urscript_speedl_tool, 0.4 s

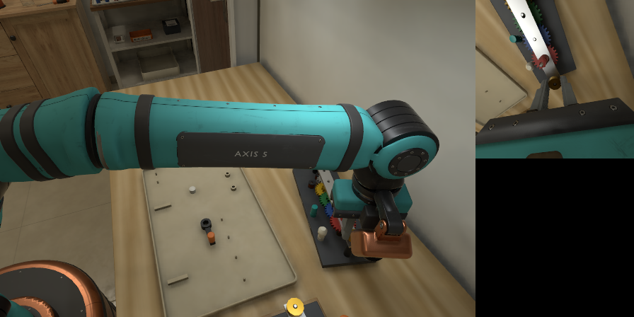R 198 491 313, 1 100 1, 100 0 -9, 24. Camera 1381, -3 69 73, 100 4 0

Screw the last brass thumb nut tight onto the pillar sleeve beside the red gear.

speedl(in_tool([0.000, 0.003, 0.000, -0.01, 0.00, 1.97]), a=5)
rq_move(255)
